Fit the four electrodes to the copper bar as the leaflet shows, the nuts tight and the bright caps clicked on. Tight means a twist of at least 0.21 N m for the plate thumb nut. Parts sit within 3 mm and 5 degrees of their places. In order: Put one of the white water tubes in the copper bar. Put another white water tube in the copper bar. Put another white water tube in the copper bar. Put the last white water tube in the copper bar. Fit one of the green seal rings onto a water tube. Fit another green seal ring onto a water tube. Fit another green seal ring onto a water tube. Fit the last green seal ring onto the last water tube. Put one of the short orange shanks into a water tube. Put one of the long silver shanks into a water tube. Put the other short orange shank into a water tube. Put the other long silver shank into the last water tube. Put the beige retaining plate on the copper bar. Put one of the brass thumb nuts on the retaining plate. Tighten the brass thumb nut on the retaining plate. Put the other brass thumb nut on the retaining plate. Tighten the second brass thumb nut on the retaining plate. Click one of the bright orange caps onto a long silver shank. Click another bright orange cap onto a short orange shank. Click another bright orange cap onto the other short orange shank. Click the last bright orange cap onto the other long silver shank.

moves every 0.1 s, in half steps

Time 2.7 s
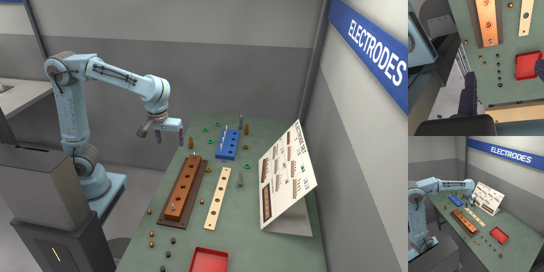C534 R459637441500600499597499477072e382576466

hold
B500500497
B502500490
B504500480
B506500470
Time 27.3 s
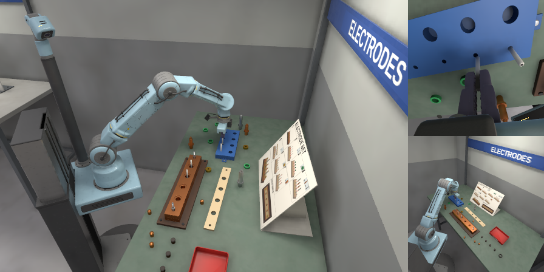C534 R524699539501600500477500403005e458609504

R459412431
R447436408e437434436
R440458394
R436472389
R434484388
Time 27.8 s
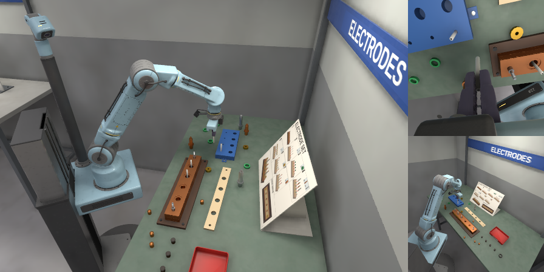C534 R509680513501600500477500403005e440592488

R434494388
R432502386
R434506388
R434514385500500500500
R435520387
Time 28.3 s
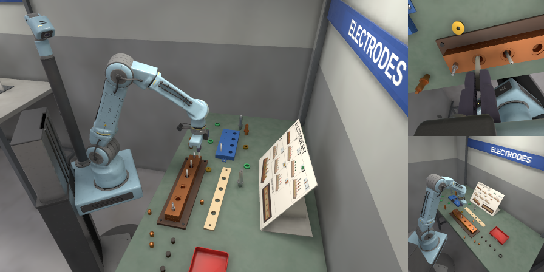C534 R491681482501600500477500403005e423583478

R435528390
R438536395
R449550412
R460562433
R477556462
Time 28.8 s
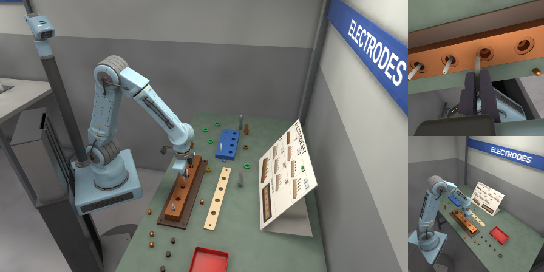C534 R476691457501600500477500403005e420583469

R492540488
R500522500
R501506502500500500500
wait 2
R500500500
R500502500
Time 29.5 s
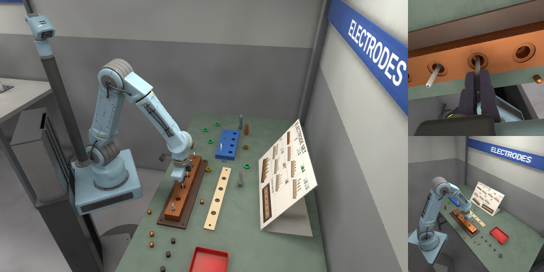C534 R474698454501600500477500403005e423585467

R500506500500498500500
R500508500
R500510500
R500512500
R500512500
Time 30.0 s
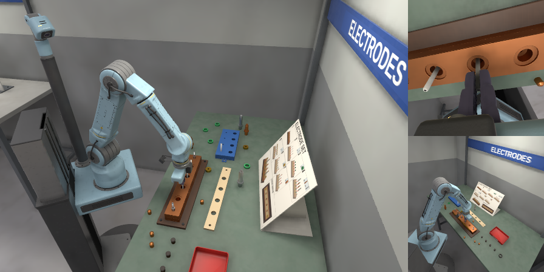C534 R474700454501600500478500403005e425586466

R500510500
R500510500
R500510500
hold
R500500500
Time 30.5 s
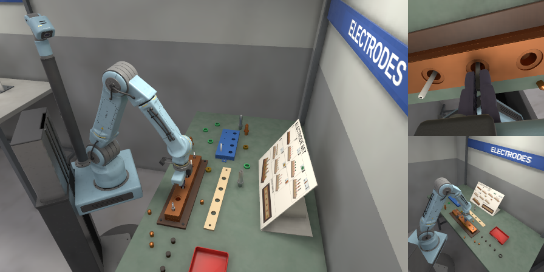C534 R474703454501600500478500403005e426587466

hold
hold
R501500502500500500513
hold
R501500502
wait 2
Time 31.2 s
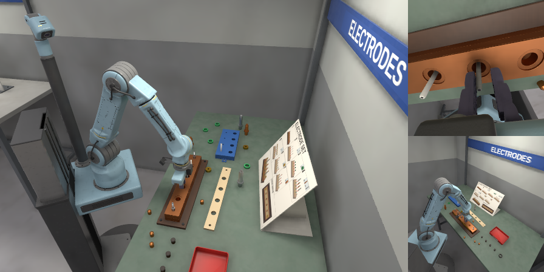C534 R475703455501600500478500403019e426587466

hold
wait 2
R499478503
R502454506
R509426518
R521410532
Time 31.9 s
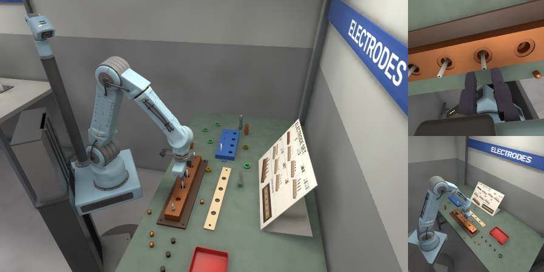C534 R476691457501600500477500403019e420583470

R540422560
R556452585e509500521
R568480599
R569498601
R567512602
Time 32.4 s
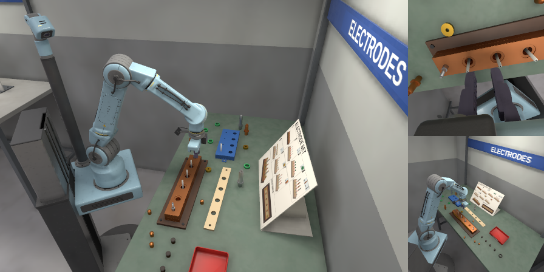C534 R491681479501600500478500403019e423584477

R567520602
R567526602
R565530599500502500500
R565534599
R564538597
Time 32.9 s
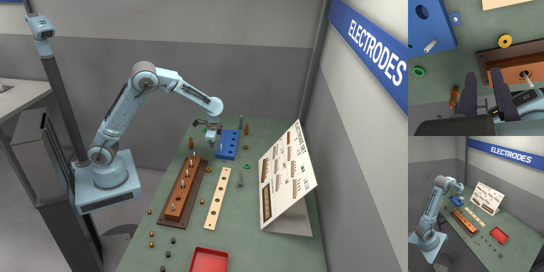C534 R511690510500600499477500403019e443594487

R560540587
R552538576
R536530555
R523520535
R510510512
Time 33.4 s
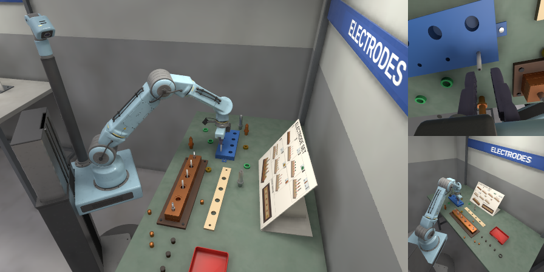C534 R521698526501600500477500403019e456606497

hold
hold
hold
R500516500
R500532500
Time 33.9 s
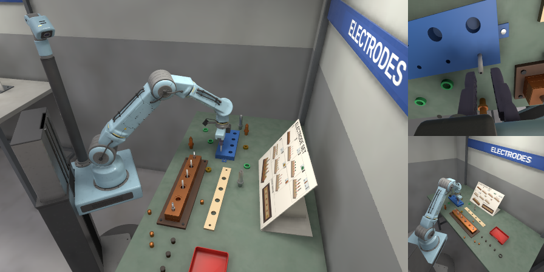C534 R521699526501600500477500403019e457606498

R499538498
R498532497500500500481e513514494
R499520496
R501508494
R499500498
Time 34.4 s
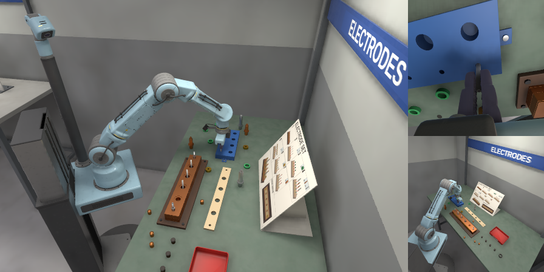C534 R521706525501600500477500403006e459609497

hold
hold
hold
hold
hold
R500478500
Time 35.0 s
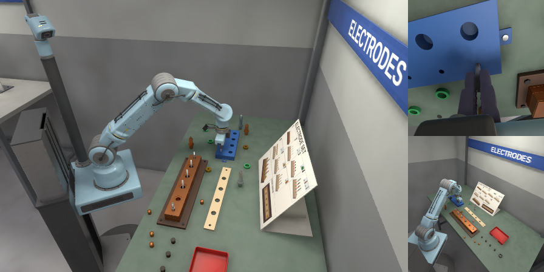C534 R521706525501600500477500403005e459609497

R497452495
R482426473
R468414444
R453422418
R442444401
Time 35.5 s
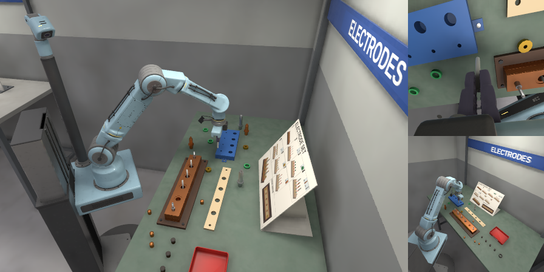C534 R515688514501600500477500403005e447597490

R438462392
R436472389
R435480387
R435484387
R435492387
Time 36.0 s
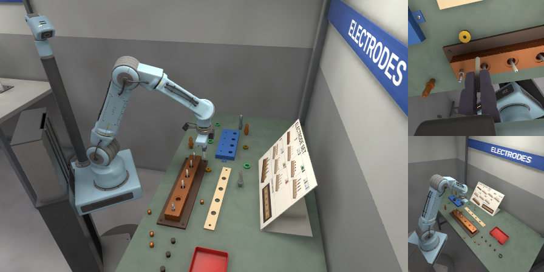C534 R499680486501600500477500403005e427585478

R435498387
R434504388501500502500
R434510388
R436522389
R438536392e484500458
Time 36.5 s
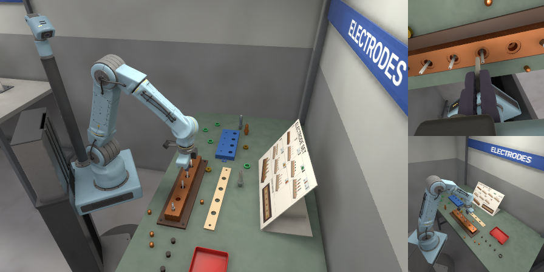C534 R480681455500600500477501403005e416582470

R451556415
R464570438
R482562469
R493544490
R500522500
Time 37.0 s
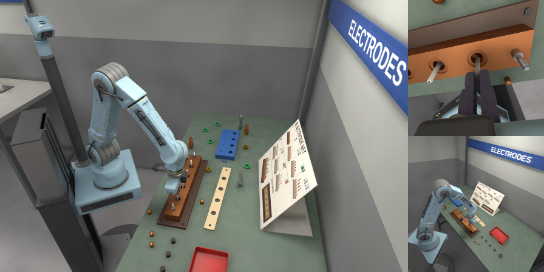C534 R470697437500600500477500403005e421586460

R501506502
hold
hold
hold
R501502502499500498500
R503506501496502498500
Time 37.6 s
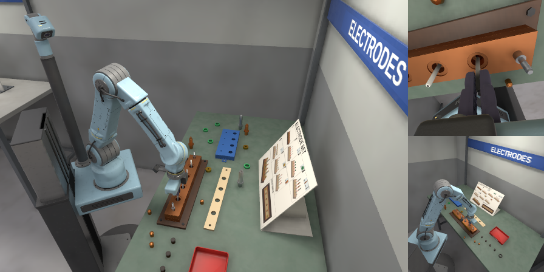C534 R470698437500600500477500403005e421586460

R500510500
R500512500
R500510500
R500510500
R500512500
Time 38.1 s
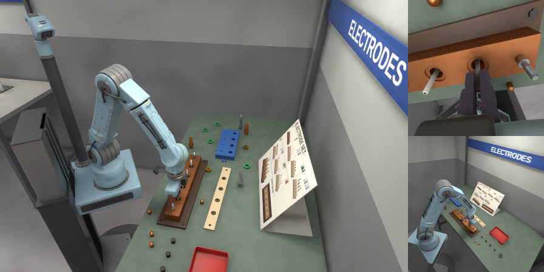C534 R470701437501600499476499403005e423587459

R500512500
R500510500
hold
hold
R499500503500500500513
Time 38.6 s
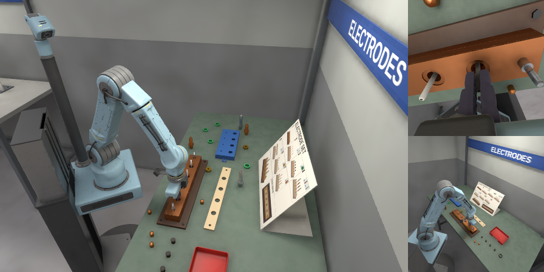C534 R470703437501600499476499403005e424587458

R501500504
hold
hold
hold
hold
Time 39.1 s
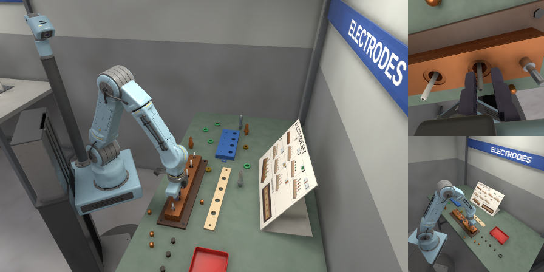C534 R471703438501600499476499403019e424587459

hold
hold
hold
R501480502
R507460507
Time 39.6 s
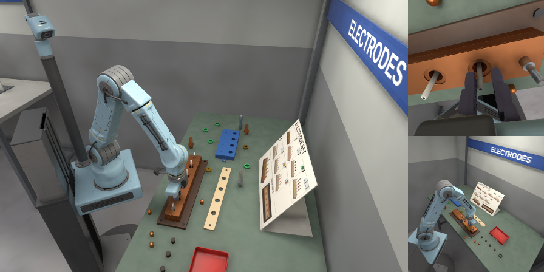C534 R471702438501600499476499403019e423587459

R533460528
R563478552500500500525
R586494568
R593506573
R597512575
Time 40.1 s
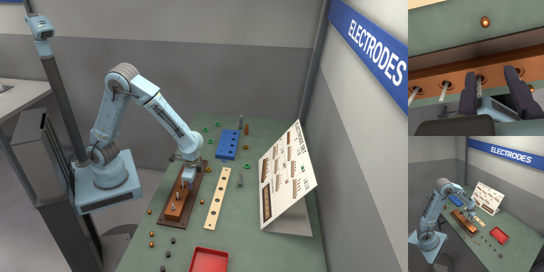C534 R488696452501600498476499403042e431589466

R594516574
R594516574
R597516575503498501500
R596518576e569550524
R593520573e566554528
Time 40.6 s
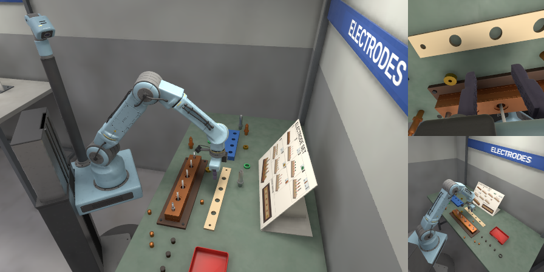C534 R512700471500600499477499403044e450600473

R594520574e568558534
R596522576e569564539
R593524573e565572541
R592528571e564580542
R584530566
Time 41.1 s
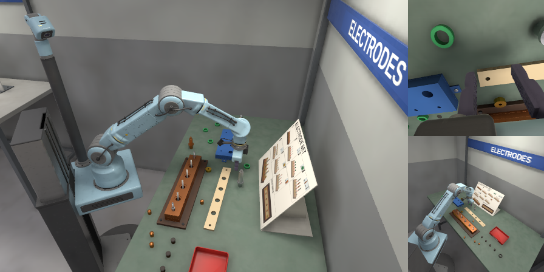C534 R541707493500600499477499403044e468619484

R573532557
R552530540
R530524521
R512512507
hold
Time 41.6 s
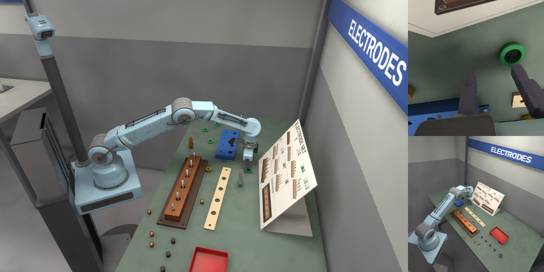C534 R552714503500600499477499403044e477634491

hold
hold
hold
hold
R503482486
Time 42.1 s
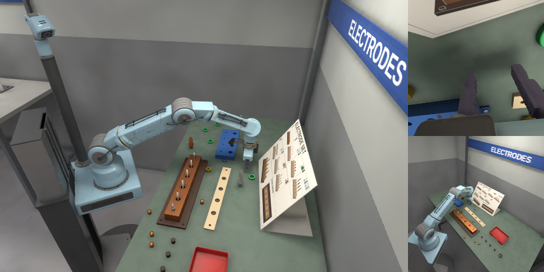C534 R553714503501600499477500403044e477634491

R505470468
R509484437
R513506415
R511520426
R505520456
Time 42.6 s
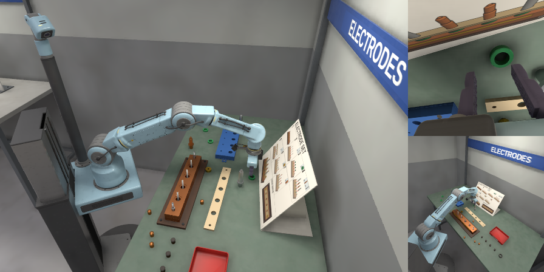C534 R555712488501600499477500403044e477635483

R502514484
R501504494
hold
hold
R500514493
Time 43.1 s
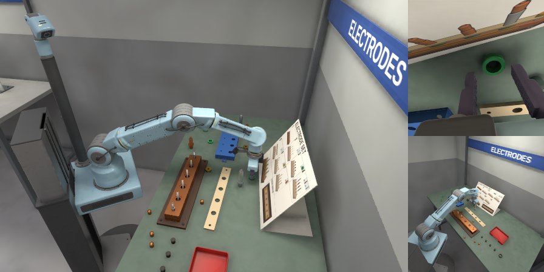C534 R555714484501600499477500403044e478636482

R501526487500500500460
R501522487500500500460
R500508493500500500460
R499502498500500500468
hold
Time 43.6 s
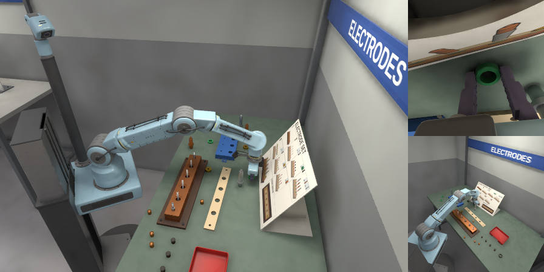C534 R555718482501600499477500403030e478638480

hold
R500480500
R497454499
R491416497
R480390494
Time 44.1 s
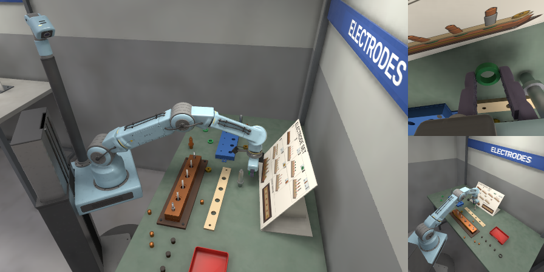C534 R554708482501600499477500403030e476633480

R463380488
R446390483
R430402477
R412412472e416404478
R398430469
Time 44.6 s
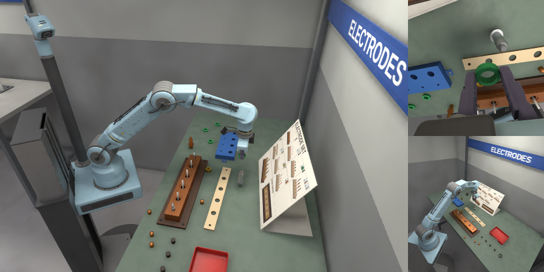C534 R538679477501600499477500403030e458608477

R391448466
R383464464
R378480463
R378500463
R378516463
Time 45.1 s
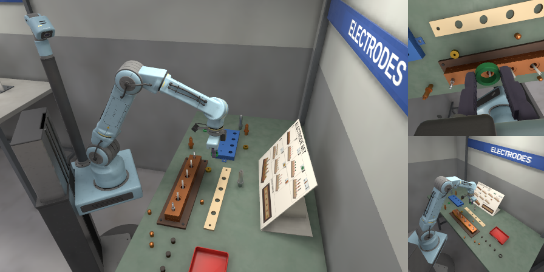C534 R506671467501600500477500403030e431587474

R382532463
R389548466
R405570472
R422588477
R449600484
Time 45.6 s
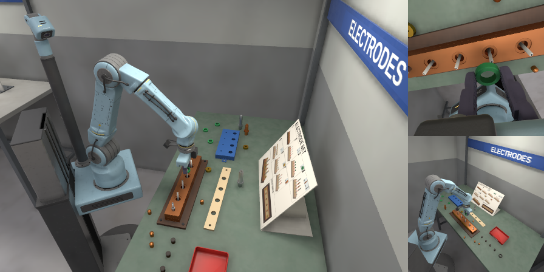C534 R478687458501600500477500403030e418582473

R477598491
R494574499
R498546501
R498520501
hold
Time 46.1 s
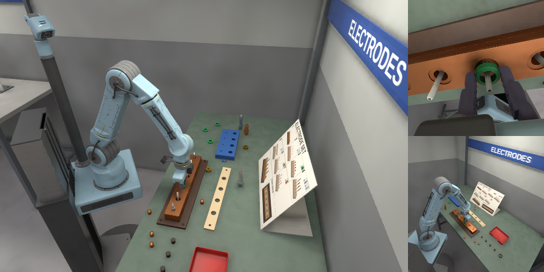C534 R475704458500600500477500403030e428587469

hold
hold
R502502499
R502504499497498499500
R500508500
R498510501
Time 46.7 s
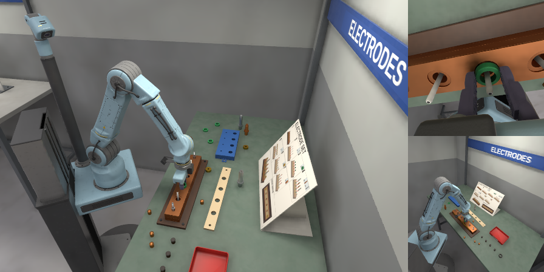C534 R475705457501600499478499403030e429587470

hold
R500502500
hold
hold
R501500502500500500514
hold
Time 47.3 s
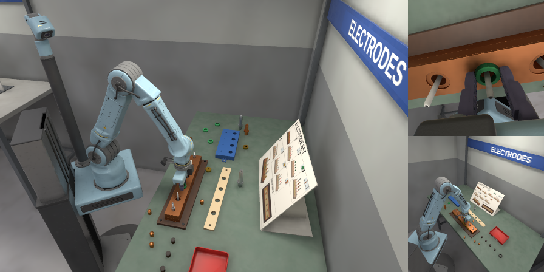C534 R475706458501600498478499403030e430588470

R499500503
hold
hold
hold
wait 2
R501476502
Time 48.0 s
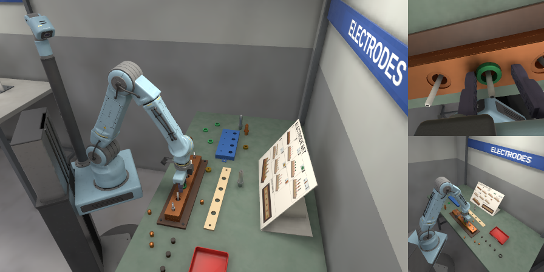C534 R475705458501600499478499403044e430587470

R502450506
R507420522
R515406545502500499500
R525426582501500497500
R535460611e490494533
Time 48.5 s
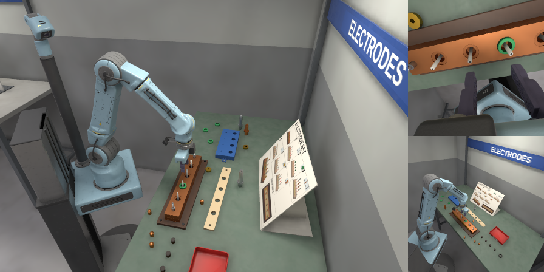C534 R480686471502600499477499403044e417581477

R543484627499500498500
R541500628501500497500
R539510628501500497500
R540514629501500497500
R540518629499500496500
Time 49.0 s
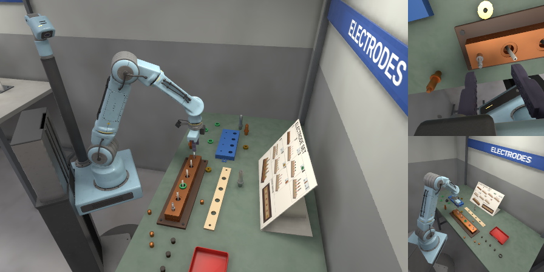C534 R491687507505600498477499403044e426584488

R540522629
R539526625501500497500
R540528622
R539528625501500497500
R539530625499500496500
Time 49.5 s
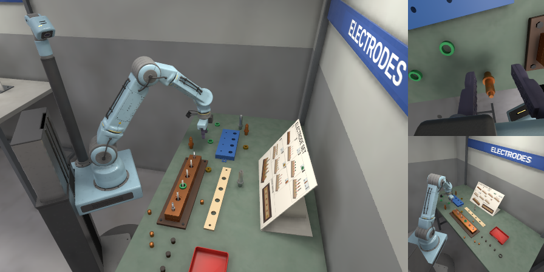C534 R502694542507600498477499403044e440595506

R538532623
R541534624501500497500
R540536622501500497500
R539536621501500497500e538578576
R539538621499500496500e535588575
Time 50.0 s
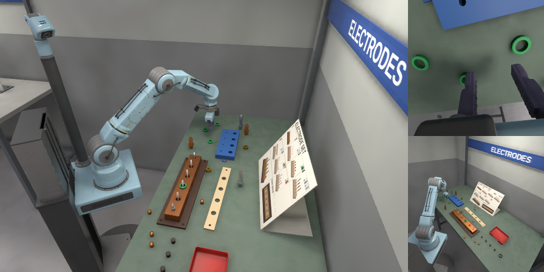C534 R511702573509600497477499403044e452614527

R538538616e527598578
R532536603502500496500
R529532588502500496500
R526526569501500497500
R519522550501500497500
